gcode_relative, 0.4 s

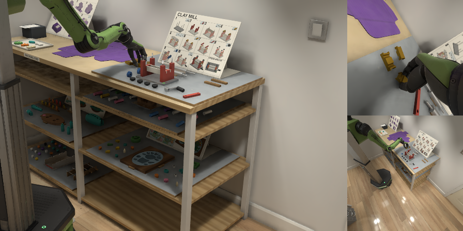R 570 -418 29, -7 -30 -95, 97 -25 1, 18, tips 16 30 125, 21 63 125, 4 63 126, -12 59 121. Base. Camera -1531 -1155 652, 90 23 -38, 26 -97 3

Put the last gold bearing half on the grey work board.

G91 G1 X0.0 Y0.0 Z0.0 A0.0 B0.0 C0.0 S31.8
M100 (thumb) 0.0 -9.7 0.4
M100 (index) -0.1 7.8 0.7
M100 (middle) -0.1 9.9 0.2
M100 (ring) 0.0 11.2 0.1
